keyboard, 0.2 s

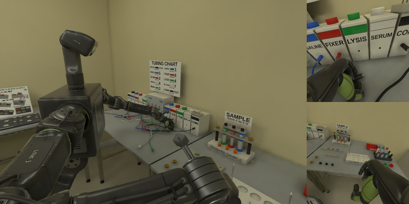R 139 376 364, -17 90 40, 92 0 40, 17, tips 17 24 107, 17 69 107, 6 43 74, -10 40 66, -21 39 60. L 140 598 1213, 36 90 -24, -57 1 -82, 16, tips 17 -25 106, 17 -69 107, 6 -43 74, -10 -40 66, -22 -39 60. Base. Camera 1445, 0 28 96, 100 1 0

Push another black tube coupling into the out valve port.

L> x7 thumb 0 -6 -1 index 0 5 0
